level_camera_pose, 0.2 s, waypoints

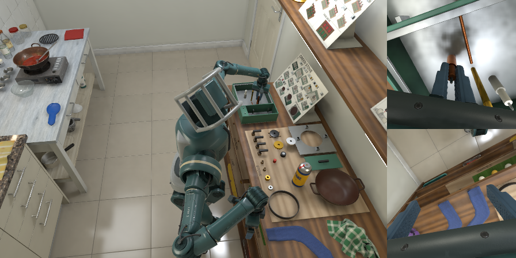R 208 1094 458, 0 100 0, 16 0 99, 110. L 436 1322 1440, 0 100 0, -91 0 41, 12. Base. Camera 1390, -1 75 66, 100 1 0
R552773364500600500516500599110 L609831610500600500409500541012 B500500500

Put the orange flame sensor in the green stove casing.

R552773365500600500516500599110 L609831610500600500409500541011
